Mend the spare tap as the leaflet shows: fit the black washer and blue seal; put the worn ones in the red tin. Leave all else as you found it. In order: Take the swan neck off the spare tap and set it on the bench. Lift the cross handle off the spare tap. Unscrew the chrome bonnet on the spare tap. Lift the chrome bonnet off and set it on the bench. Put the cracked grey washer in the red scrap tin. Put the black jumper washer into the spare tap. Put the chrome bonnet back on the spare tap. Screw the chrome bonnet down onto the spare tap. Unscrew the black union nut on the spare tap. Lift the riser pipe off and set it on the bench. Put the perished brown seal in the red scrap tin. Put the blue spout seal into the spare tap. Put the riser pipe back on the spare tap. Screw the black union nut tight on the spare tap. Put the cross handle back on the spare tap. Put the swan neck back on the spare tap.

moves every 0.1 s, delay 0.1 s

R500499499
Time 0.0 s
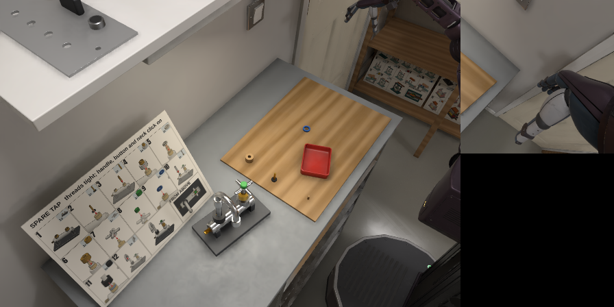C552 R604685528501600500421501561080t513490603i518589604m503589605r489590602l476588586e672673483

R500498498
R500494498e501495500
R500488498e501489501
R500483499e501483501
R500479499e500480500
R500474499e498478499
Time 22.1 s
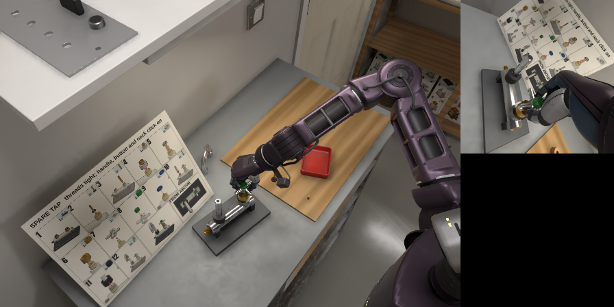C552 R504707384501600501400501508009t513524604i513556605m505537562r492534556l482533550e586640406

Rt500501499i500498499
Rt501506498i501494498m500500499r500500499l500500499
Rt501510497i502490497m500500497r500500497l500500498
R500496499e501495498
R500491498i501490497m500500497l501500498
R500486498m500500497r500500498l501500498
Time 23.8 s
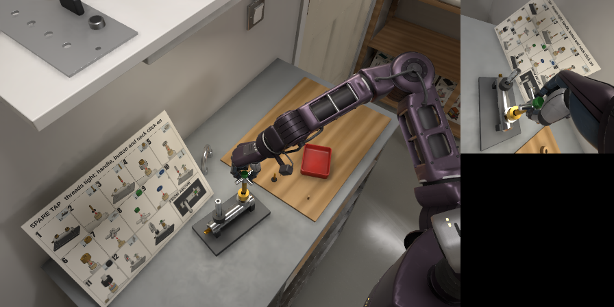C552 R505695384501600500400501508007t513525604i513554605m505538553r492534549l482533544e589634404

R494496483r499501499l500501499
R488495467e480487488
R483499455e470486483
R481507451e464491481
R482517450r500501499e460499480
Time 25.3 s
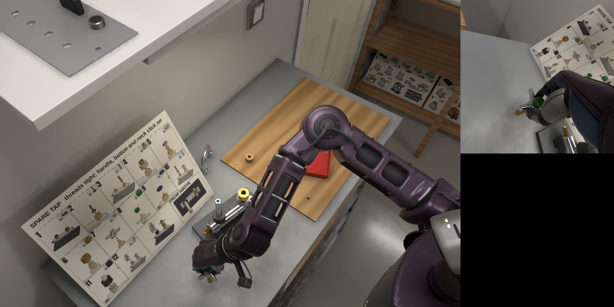C552 R482721333501600500400501508007t513525604i513554605m505538552r491536547l482535543e544645378

hold
hold
R500500499
hold
R500500500
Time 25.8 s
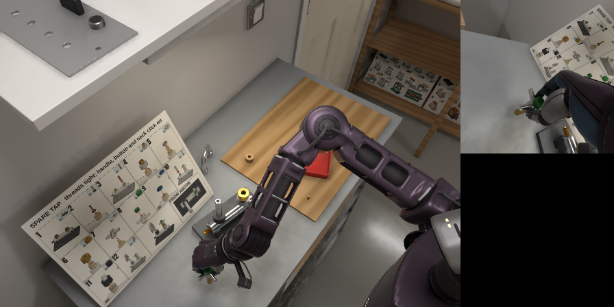C552 R482721333501600500400501508007t513525604i513554605m505538552r491536547l482535543e544645378

hold
hold
hold
hold
hold
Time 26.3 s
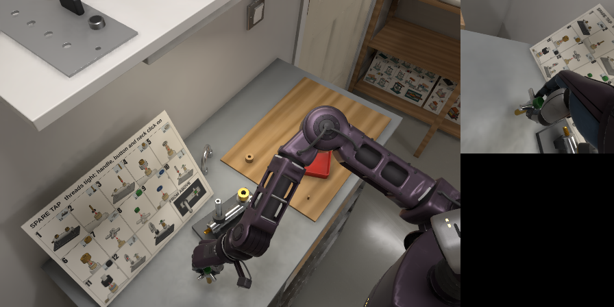C552 R482722333501600500400501508007t513525604i513554605m505538552r491536547l482535543e544646378

hold
hold
R502504499
R503509499
R502510500e499514505
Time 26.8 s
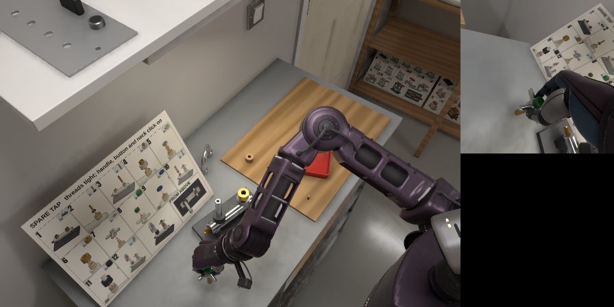C552 R483723333501600500400501508007t513525604i513554605m505538552r491536547l482535543e544646378

R501507500e500514506
Re501508505
hold
hold
hold
hold
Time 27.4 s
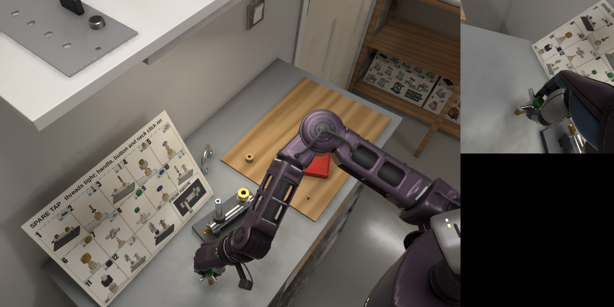C552 R483725334501600500400501508007t513525604i513554605m505538552r491536547l482535543e544651380

R500500499500502501500t500507498i501493498
R500500499500503501500t500502499i500498499
R500500498500502500500t500499500i500501500
Rt500497500i500503500
Rt500495500i500505500
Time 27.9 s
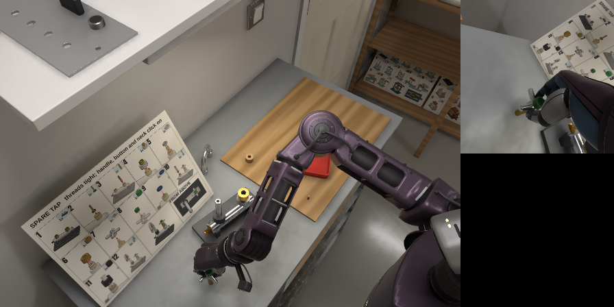C552 R483726333500600500401500511010t512524604i513555605m505538552r491536547l482535543e544651380

R501498500t500493500i500506500m500499504r500500503l500500502
R501488500t500495500m500498506r500499503l500499503
R501477500500501500500m500499507r500498506l500498505
R502473502500504500500m500500505r500499503l500499503
R503473505500509500500m500501504r500500503
